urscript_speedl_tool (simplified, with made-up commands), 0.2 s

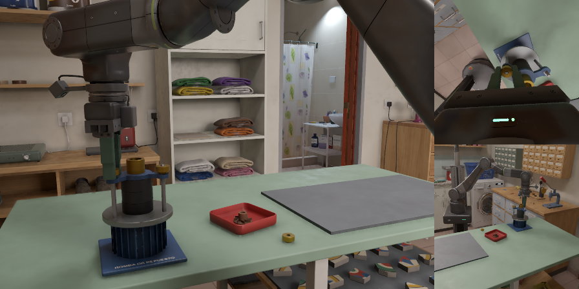R -187 143 630, 0 100 -1, 1 1 100, 24. Camera 318, 0 16 99, 100 1 0

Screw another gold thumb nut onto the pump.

speedl(in_tool([0.000, 0.000, 0.000, 0.00, 0.00, 0.00]), a=5)
rq_move(168)
